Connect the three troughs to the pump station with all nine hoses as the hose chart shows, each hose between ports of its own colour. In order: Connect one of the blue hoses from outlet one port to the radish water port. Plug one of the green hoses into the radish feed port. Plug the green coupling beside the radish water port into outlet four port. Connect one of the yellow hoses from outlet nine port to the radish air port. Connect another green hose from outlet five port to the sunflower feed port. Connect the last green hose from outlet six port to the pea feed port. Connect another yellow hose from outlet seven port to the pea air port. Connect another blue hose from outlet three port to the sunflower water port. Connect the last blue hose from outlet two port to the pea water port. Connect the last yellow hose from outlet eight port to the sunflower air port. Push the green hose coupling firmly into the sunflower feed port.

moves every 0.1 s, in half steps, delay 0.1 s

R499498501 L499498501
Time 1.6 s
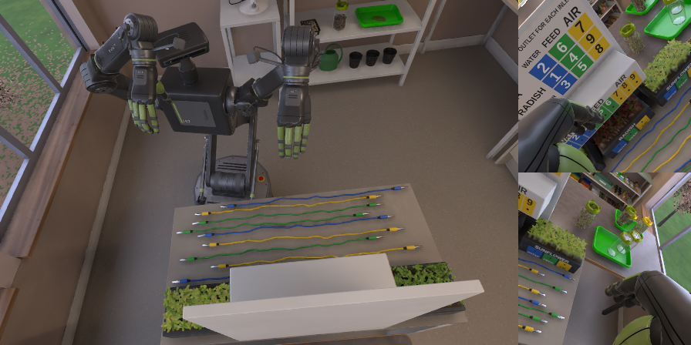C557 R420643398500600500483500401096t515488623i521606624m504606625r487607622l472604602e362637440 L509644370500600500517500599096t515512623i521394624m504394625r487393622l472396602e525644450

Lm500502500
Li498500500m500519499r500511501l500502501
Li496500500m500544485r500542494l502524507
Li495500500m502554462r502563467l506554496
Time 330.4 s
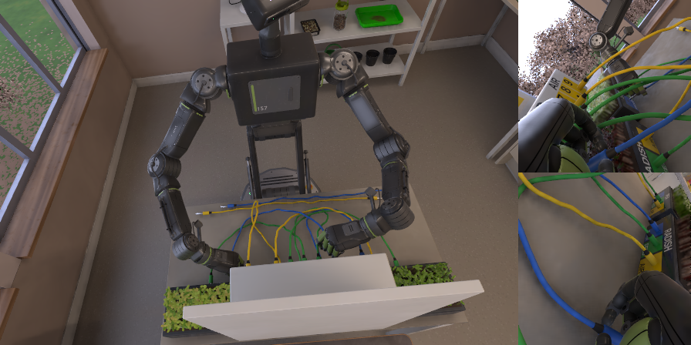C557 R456755316503597476600499507002t517534606i519557609m506545562r490543556l478542551e403697391 L534712316471591472595531501001t518465606i519443608m506455563r490457556l478458551e594697395

R502496490 L500494492
R502496490497500500500 L500494492497500500500
R503490494486500500500 L502492496489494500500
R501484499473500498500 L503488500479488501500
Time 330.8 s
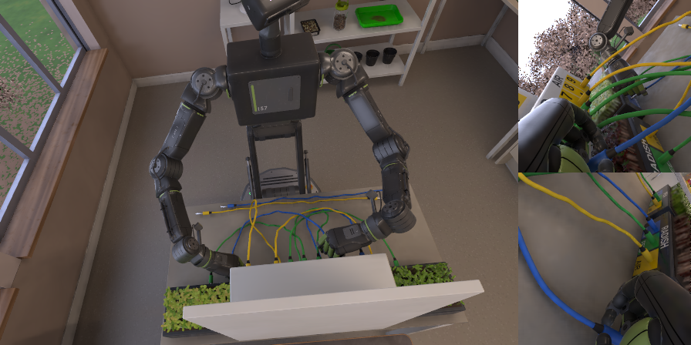C557 R456754313503597474600499507002t517534606i519557609m506545562r490543556l478542551e405697389 L534711314471591470595531501001t518465606i519443608m506455563r490457556l478458551e592695393

R501478499466500496500 L504484499472486502500
R501478499465500498500 L503484497470486503500
R503484494465500498500 L504488493470484503500
R503492494468500498500 L504492490473484504500
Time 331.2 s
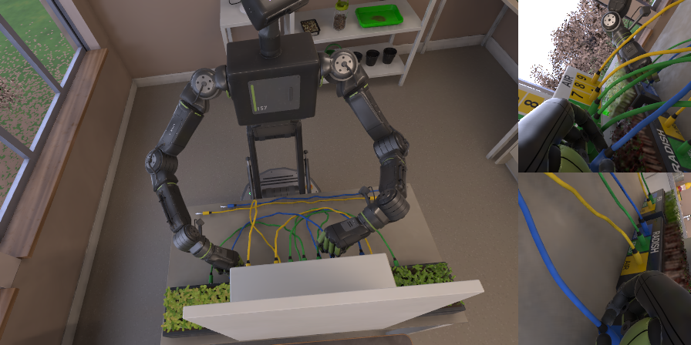C557 R456750312504588452600499507002t516534606i519557609m506545562r490543556l478542551e399698396 L534709313474583451594532504001t519465606i519443609m506455563r490457556l478458551e596700399

R502494490479500498500 L505492487482490501500
R502496487 L506492483
R502496482 L508494479
R502496482 L508496479
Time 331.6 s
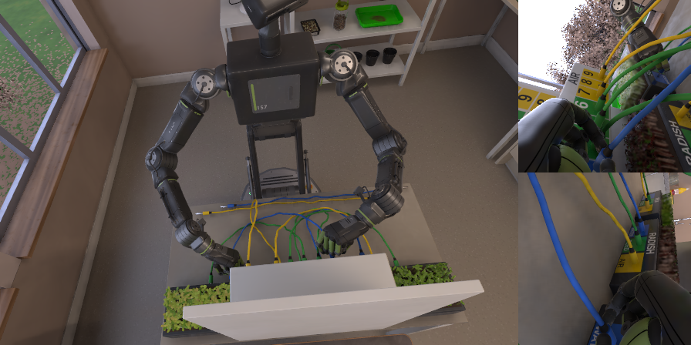C557 R457750311505581442600499507002t517534606i519557609m506545562r490543556l478542551e397700400 L534708312476577441594533506001t520465606i519442608m506455563r490457556l478458551e596703402

L505498485
hold
hold
R500494497t501509496i502490494 L504498499t500491496i501510494
R500496503497502500500t500501500i500499500 L503498506499498501500t500499500i500501500
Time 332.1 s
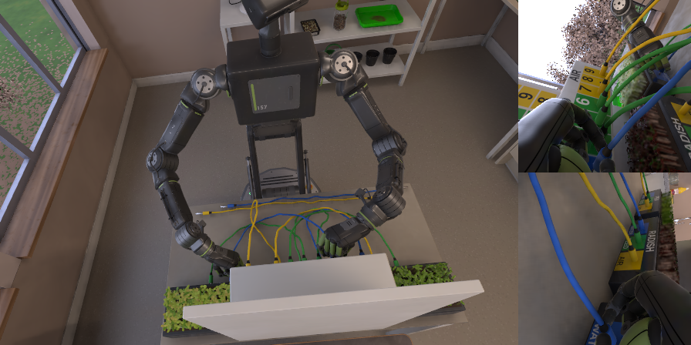C557 R457750309505581442600499507002t517534606i519557609m506545562r490543556l478542551e398701399 L535708310476577441594533506001t520465606i519442608m506455563r490457556l478458551e596703401

R498498513489500500500t500498500i500502500 L502500517490496501500t500502500i500498500
R498500521483500500500t500495501i499504500 L502502528483494500500t501504500i501496500
R498502521489500500500t500493501i499508499m500499503r500499502l500499501 L499502525487496498500t500506500i500493499m500501503r500501502l500501501
Rt500496500m500498507r501497503l501497503 L500496514t499504501i499494499m500501506r500503503l500502505
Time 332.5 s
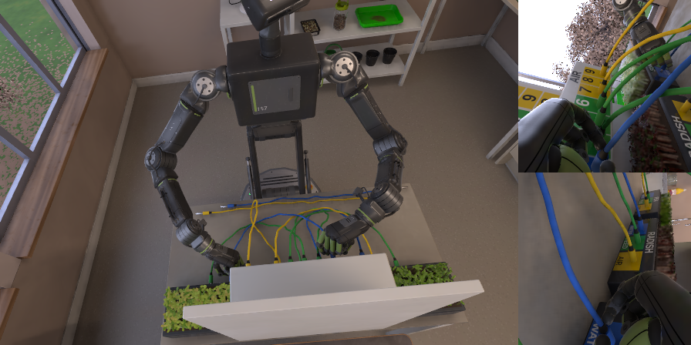C557 R457750311505577436600499507006t517532607i519560609m506545562r490543556l478542551e395701403 L535708312478573436594534506005t519468606i518439609m506455563r490457556l478458551e598706406

R501498504t500500499i499503499m500498507r500498506l500499504 Li499497499m500500506r500502506l500501504
Rm500499507r500499504l501499503 Lm500500506r500501504l501502504
Rm500500505r500500503l501499505 Lt499499500i500501500m500500505r500500503l501501504
Rr500500502 Lm500500504r500500502l501500504
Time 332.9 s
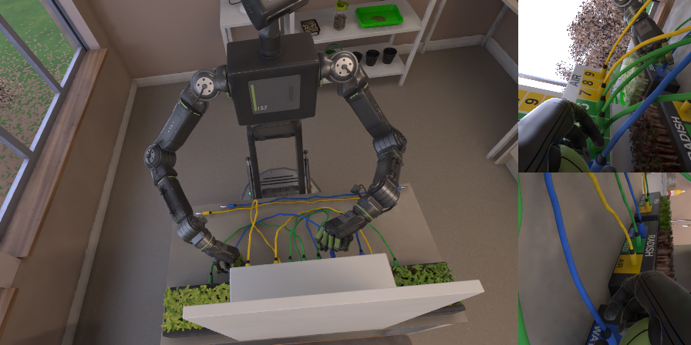C557 R457750312505576435600499507011t517528606i517566608m506543570r490540561l478540555e395702404 L535708314478572434594534506011t518472607i518434608m506456570r490460561l478460555e598706407

Rm500501502r500500502l500500504 Lr500500502
R501498504r500500502l500500502 L500498506r500500502
Rr500500502 Lm500500501r500500502l500500501
Rr500500502 Lr500500502
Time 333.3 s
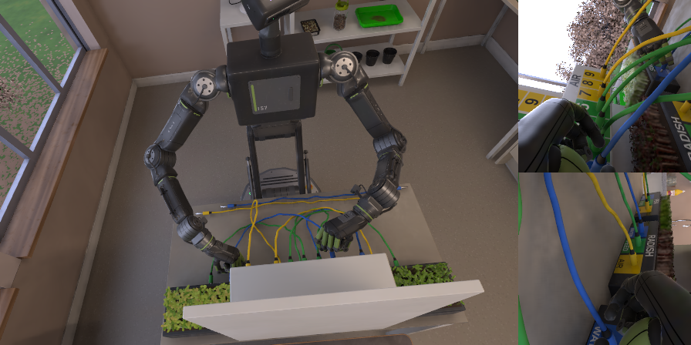C557 R457750312505576435600499507010t517529606i517565608m506544574r490540564l478539559e395702405 L535708314478572434594534506010t518471607i518435608m506456574r490460564l479461559e598706408

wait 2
Rt501505500i501495500 Lt500495500i500505500
L500496500
Rt500504500i500495500 Li501505500
Ri500495500 Li501505500
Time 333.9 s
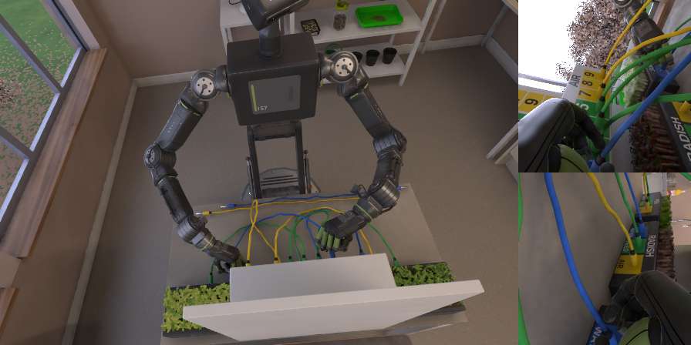C557 R457750312505576435600499507005t518533606i518562608m506544574r490540566l479539560e395702405 L535708314478572434594534506005t518467607i518438608m506457574r490460566l479461560e598706407

Ri501495500 Lt500499500i501505500
Rt500501500i501495500 Lt500499500i500505500
Rt500503500i500495500 Lt500498500i500505500
Rt500503500i500495499 Lt500497500i500500499
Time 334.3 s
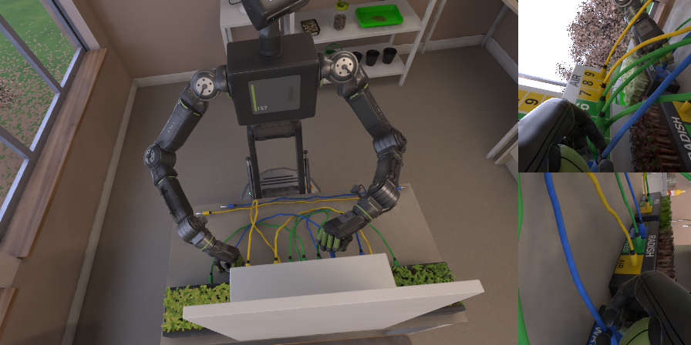C557 R457750312505576435600499507001t517534606i519556608m506544574r490540566l479539560e395702405 L535708314478572434594534506000t518465607i519444608m506457574r490460566l479461560e598706407

Rt500499500i500499499 Lt500496498i501505497
R500498500t501509495i502490494m500500499r500500499l500501499 Lt502486492i503514491m500500497r500499498l500500498
Rt502518488i504482487m500500497r500500497l501500497 Lt503479485i505522484r500500497l501500497
Rt504524483i506477481l501500497 Lt503477483i505523482m500500497r500500497
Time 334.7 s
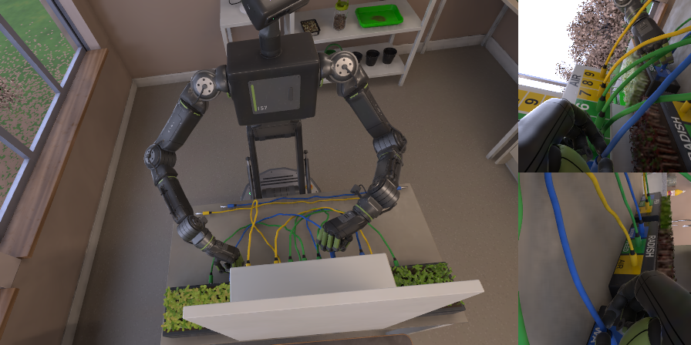C557 R457750312505576435600499507000t517535606i519555608m506544574r490540566l479539559e395702404 L535708314478572434594534506000t518463606i519445608m506456573r490460565l479461559e598706407

Rm500500497r500500497l501501497 Lt502481487i504520486m500500497r500500497l501499497
R500496500t503521487i505479485m500500497r500500497l501501497 Lt502482488i504519487m500500497r500500497
R500496497t503520487i505480485m500500497r500500497 L503498500t502480486i504521485m500500497r500500497l500500498
R500496492t503523485i505478483m500500497r500500497l500500498 L503498494t502483489i504518488m500500497r500500497l500500498
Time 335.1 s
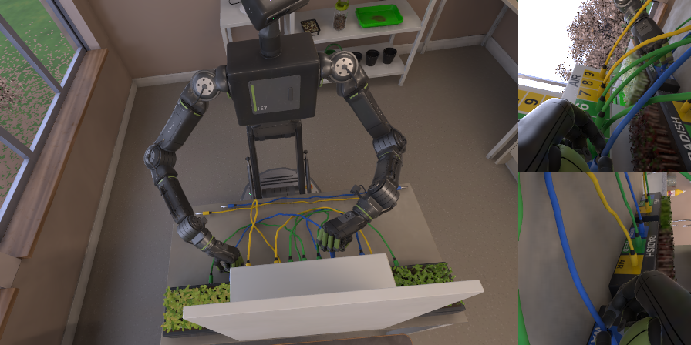C557 R457750312506576435600499507000t518536607i519555609m506544570r490540561l479540555e395702405 L535708314478572434594534506000t518462606i519446608m506456569r490460561l479460555e598706407

R500496483t504525482i506476480m500500497r500501497l500500498 L503496489t501487493i502514492m500500497l500500498
R499496476m500500497l500500498 L505496479t501486492i503515491m500500497r500499497l500499498
R501496469m500500497r500501498l500501498 L505498473t502484490i504517489m500500497l500499498
R501492466t503523485i505478483m500500497 L506498469t502481488i504519487m500499498
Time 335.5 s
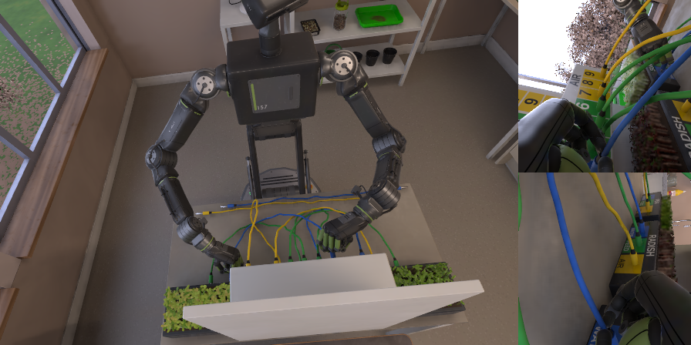C557 R457751311506576436600499507000t518538605i519553607m507544566r490540558l479540553e396702403 L535708313478572434594534505000t519463605i520446607m506456565r490460558l479460553e597706406

R501492466 L508498470t503479486i505521485m500499498r499499499l500499499
R502490468t503522486i505478484m500501499r499501499l500501499 L509496472t503477485i505522484m500499499
R501490472 L509496475r500498499
hold
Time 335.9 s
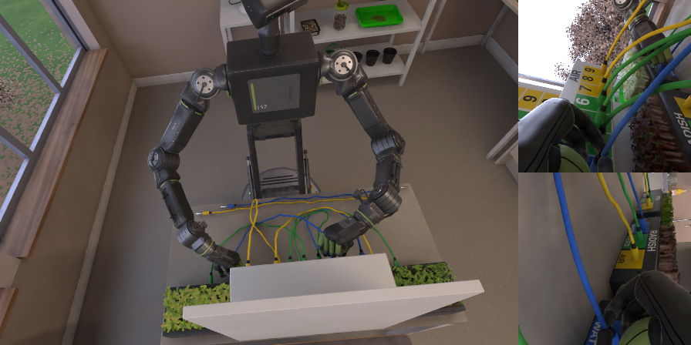C557 R457751309506577436600499508000t519538604i519553606m507544563r490541557l478541551e399703401 L535708310478572435594534505000t519463604i519446606m506455563r490458556l478458551e596705404

Ri505478485r500502499 L508494476499496501500
hold
hold
R500492489t502520489i504481488m500500501r500500501l500500501 L504496490t502480488i504519487m500500501r499500501
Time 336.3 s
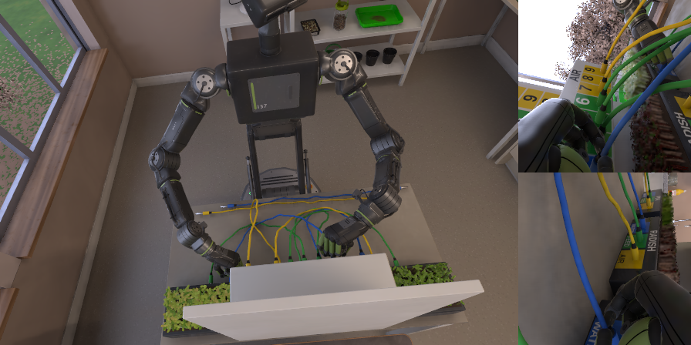C557 R457751308506576436600499508000t519538604i519553606m507545563r490543556l478542551e399703400 L535708310478572435594534505000t519462604i519446606m506455563r490457556l478458551e595705403

R501492504t500509496i501493495m500499505r500500503 L501496504t500491496i501508495m500501505r500501504l501501503
R500486511t499496501i499508500m500498508r500498507l501498505 L500490514t499504501i499493500m500501509r500502508l501503505
R500476517t499490503i498513501m500499505r500497508l501497507 L501478521t499510503i498488501m500500506r500501505l500502504
R501456527t499489504i498512501r500498506e471476511 L499458531t499511503i498488501m500500503
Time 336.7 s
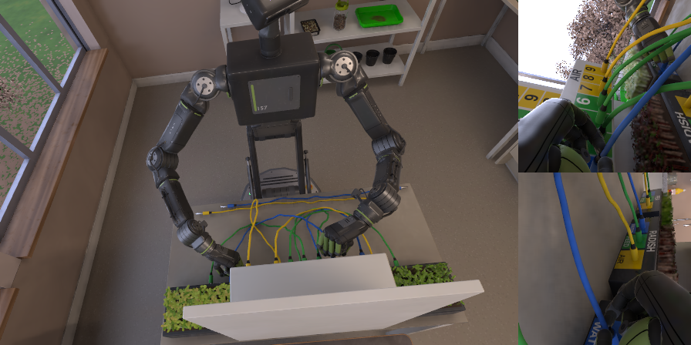C557 R457751309505576435600499507000t518537605i519556607m507543568r490542559l478541553e397702402 L535708310479572434594534506000t518463605i519444607m506456568r490459560l479460554e597706405

R499446540t500493502i499507501m500500502r500499503l500500504 L502444542501500499500t499507501i499493501m500500502r500500502l500500502
R498438538506508500500t500498499i500501500m500500505r500500502l500500502 L519444549507494490500t500501499i500499500m500500504
R498438532513516499500 L534448550516488482500m500500503r500500502
R497440525516520499500 L545454551520484478500r500500502l500500502
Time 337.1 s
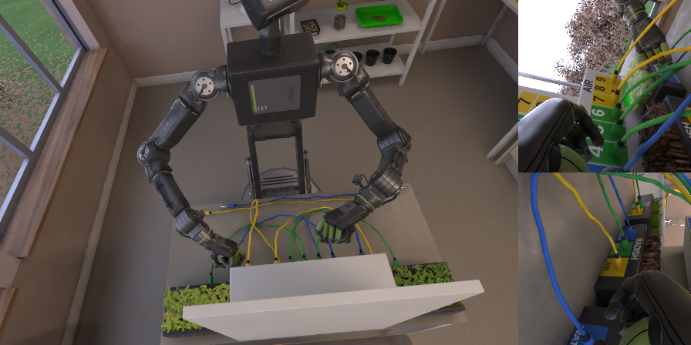C557 R456740316504577436600499505012t517527607i517567608m507543572r490540565l478539559e390696406 L536698318482574435595531509013t517473607i517433608m506456572r490459564l478461557e602702406

R494446522518522499500 L550464552523480478500
R489452529520526498500 L552476555523478481500r500501501
R481458538518530496500 L556484559522474485500l501500501
R469468546517532495500 L558494561520472489500
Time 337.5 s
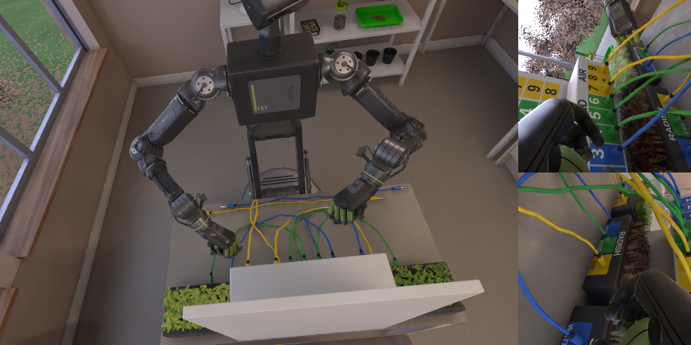C557 R454729322495584447599498488012t517527606i517566608m507543574r490540566l478539560e385691406 L547691330502585447596513526012t518472606i517434608m506456574r490459566l478461559e611692407

R462476550516532493500 L556504562520470495500
R458484554516534493500 L555514561517468500500
R455488554513536493500 L555520558514466503500
R450492555513536493500 L554524557514466506500
